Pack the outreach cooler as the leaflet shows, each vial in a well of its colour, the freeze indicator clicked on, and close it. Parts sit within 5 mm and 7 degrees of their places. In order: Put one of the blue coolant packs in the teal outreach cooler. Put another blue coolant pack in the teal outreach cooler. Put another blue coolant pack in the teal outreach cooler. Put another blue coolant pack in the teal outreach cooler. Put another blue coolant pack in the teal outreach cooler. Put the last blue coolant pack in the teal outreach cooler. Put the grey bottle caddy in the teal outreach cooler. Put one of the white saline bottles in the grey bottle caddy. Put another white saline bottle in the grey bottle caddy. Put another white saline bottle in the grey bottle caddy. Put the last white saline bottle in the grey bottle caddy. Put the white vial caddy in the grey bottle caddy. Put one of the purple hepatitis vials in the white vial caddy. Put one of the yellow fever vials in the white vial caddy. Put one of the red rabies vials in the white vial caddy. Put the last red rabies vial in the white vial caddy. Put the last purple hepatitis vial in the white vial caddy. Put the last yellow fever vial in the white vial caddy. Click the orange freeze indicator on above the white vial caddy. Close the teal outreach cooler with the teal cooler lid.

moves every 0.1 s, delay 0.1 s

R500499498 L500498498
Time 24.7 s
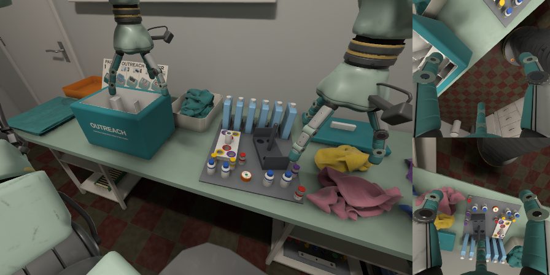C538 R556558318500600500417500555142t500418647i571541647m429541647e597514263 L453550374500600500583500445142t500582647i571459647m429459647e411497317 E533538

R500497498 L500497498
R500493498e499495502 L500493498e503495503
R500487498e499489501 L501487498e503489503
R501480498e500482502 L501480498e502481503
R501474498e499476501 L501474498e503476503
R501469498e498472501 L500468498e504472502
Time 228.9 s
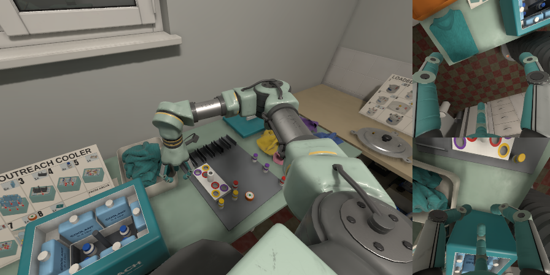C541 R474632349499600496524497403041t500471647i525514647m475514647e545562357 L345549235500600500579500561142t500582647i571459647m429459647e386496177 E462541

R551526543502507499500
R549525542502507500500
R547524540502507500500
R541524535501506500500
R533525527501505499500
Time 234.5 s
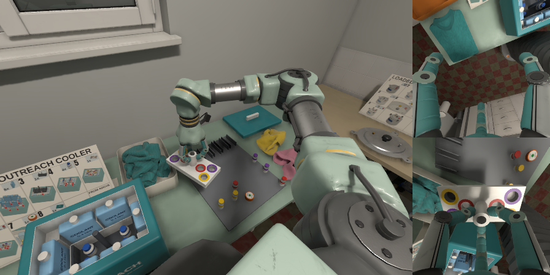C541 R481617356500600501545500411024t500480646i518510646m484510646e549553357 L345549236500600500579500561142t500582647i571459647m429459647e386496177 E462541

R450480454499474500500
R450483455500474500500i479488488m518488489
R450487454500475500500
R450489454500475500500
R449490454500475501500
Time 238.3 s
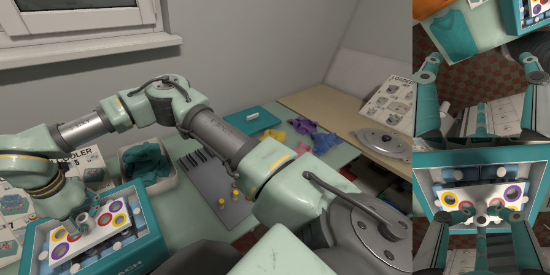C541 R418619302500600499600500494024t500480646i518510646m484510646e479550336 L346549236500600500579500561142t500582647i571459647m429459647e387496178 E462541

R502510499
R502507499
R502505500
R502504500i479489488m518487489
hold
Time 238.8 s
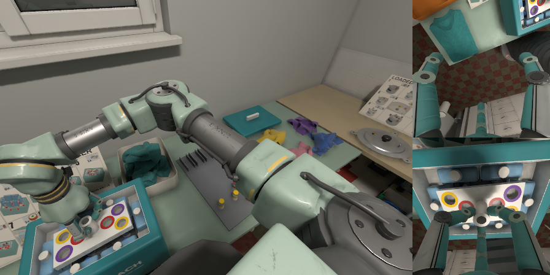C541 R418623302500600499600500494024t500480646i518510646m484510646e479553336 L346549236500600500579500561142t500582647i571459647m429459647e387496178 E462541

hold
hold
hold
R501504499500502500500
R502510498500504500500
R502518498500504500500
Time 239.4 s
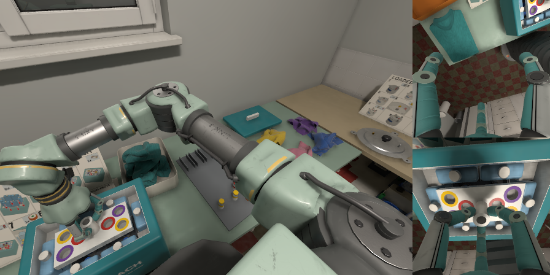C541 R418625302500600499600500492024t500480646i518510646m483510646e479555336 L346549236500600500579500561142t500582647i571459647m429459647e387496178 E462541

R502524499
R502529499
R502531499
R501528499
R501524499
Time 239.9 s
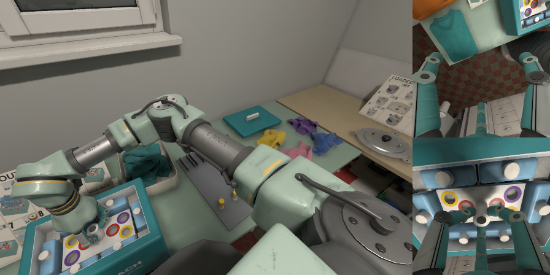C541 R418636302500600499599500490024t500480646i518510646m483510646e479561336 L346549236500600500579500561142t500582647i571459647m429459647e387496178 E462541

R502518499
R502512499
hold
hold
hold
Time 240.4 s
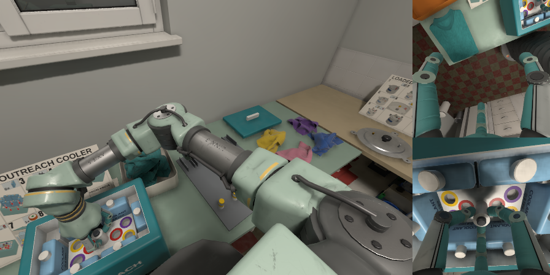C541 R418643302500600499600500490024t500480646i518510646m483510646e478567335 L346549236500600500579500561142t500582647i571459647m429459647e387496178 E462541

hold
R502498500500499500500
R502499500500498500500
hold
R501500500500498500500t500512495i484492492m514491493
Rt500504499i494497498m505497498
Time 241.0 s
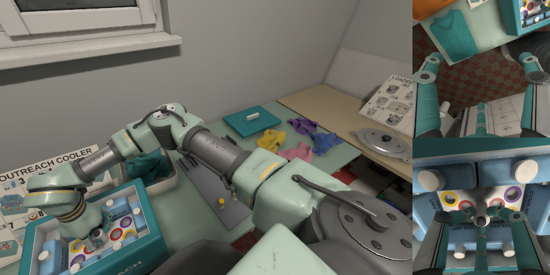C541 R418643302500600499600500492024t500480646i518510646m483510646e478567335 L346549236500600500579500561142t500582647i571459647m429459647e387496178 E462541

Rt500499500i501500500m499500500
R502499500t500498500i502501500m498501500
Rt500497499i502501499m498501499
Rt500496500i503502500m497502500
Rt500495500i504502500m496502500
hold
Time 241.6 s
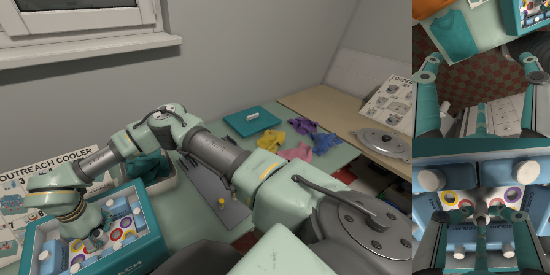C541 R418643302500600499600500493031t500476646i521512646m480512646e478567335 L346549236500600500579500561142t500582647i571459647m429459647e387496178 E462541

Rm497502500
Ri501501500
hold
R502496499
R502493499
R501488500
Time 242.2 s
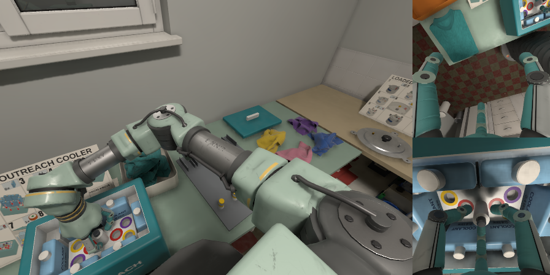C541 R418643302500600499600500493039t500472646i524514646m476514646e478567335 L346549236500600500579500561142t500582647i571459647m429459647e387496178 E462541

R501484500
R501479500
R502475499
R502471500
R503468500
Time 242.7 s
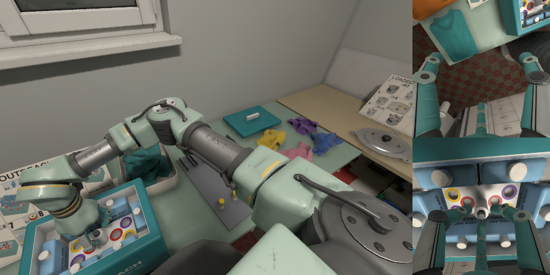C541 R418637302500600500600500493039t500472646i524514646m476514646e478563335 L346549236500600500579500561142t500582647i571459647m429459647e387496178 E462541

R507464503500499500500e505480505
R514463507500498500500t500503500i497498500m503498500
R527470515500496500500t500503499i495497498m504497498
R540481522500494500500t500502500i498499500m502499500
R552493529500492500500t500504499i495497498m505497498
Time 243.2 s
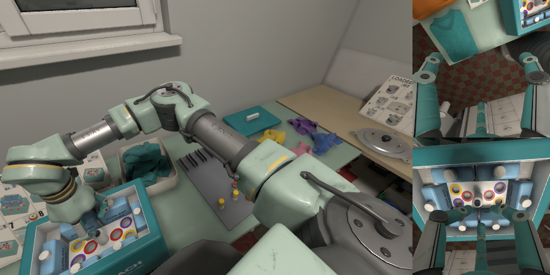C541 R421623304500600500600500495035t500474646i522512646m478513646e482554339 L346549236500600500579500561142t500582647i571459647m429459647e387496178 E462541

R559500533500491500500t500510497i488493495m512493495
R563504535500490500500t500501500i498499500m501499500
R564506535500490500500t500505498i493496498m506496498
R564506535500490500500t500495503i507504504m493504504
R563507534500490500500t500496502
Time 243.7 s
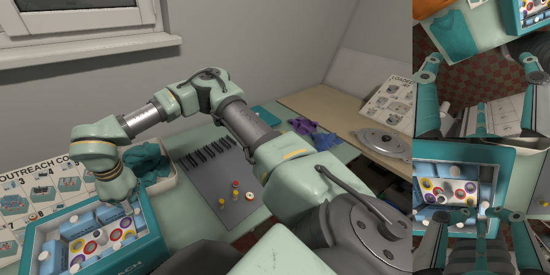C541 R446623318499600500600501509018t500481644i514508644m485508643e510551353 L346549236500600500579500561142t500582647i571459647m429459647e386496177 E462541

R563508535500490499500t500495502
R563509535500490499500
R563511535500490499500
R563512535500490500500i501501500
R562514534500490500500
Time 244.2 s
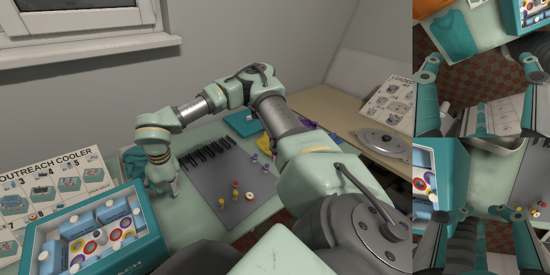C541 R472627333500600500597500523032t500476647i521512647m479512647e539552357 L345549235500600500579500561142t500582647i571459647m429459647e386496177 E462541

R562515534500490500500
R562515534500490500500
R562515535501490500500
R562515535501490499500
R562515534501490499500
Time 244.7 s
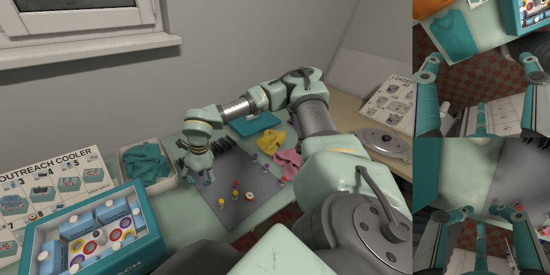C541 R494633346499600499594501535033t500476647i521512647m479512647e562553354 L345549236500600500579500561142t500582647i571459647m429459647e386496177 E462541

R562515534500490499500
R561515534500490500500
R561515534500490500500
R562515534500490500500
R562515534501490500500
